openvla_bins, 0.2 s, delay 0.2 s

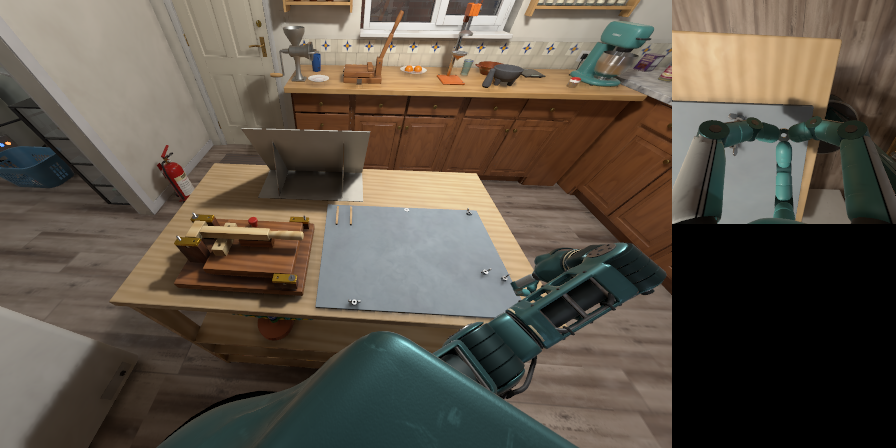R 490 179 569, 0 67 74, -52 64 -57, 12, tips 0 -14 136, 13 7 137, -12 7 137. Base. Head -56 48. Camera 600, 0 -67 -74

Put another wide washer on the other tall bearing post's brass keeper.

128 128 128 128 128 128 0 128 128 128 128 128 128 128 128 128 128 128 128 128 128
